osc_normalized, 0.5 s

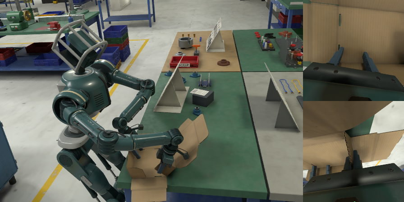R 482 -277 46, -39 -6 -92, 25 -97 -4, 2. L 336 -119 18, 41 4 -91, 5 -100 -2, 59. Base. Camera 748 -1329 986, -23 86 -46, 97 21 -8

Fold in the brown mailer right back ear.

[-0.076, -0.008, -0.061, 0.067, -0.484, -0.055, 1.00, 0.000, 0.000, 0.000, 0.000, 0.000, 0.000, -0.08, 0.000, 0.000, 0.000]
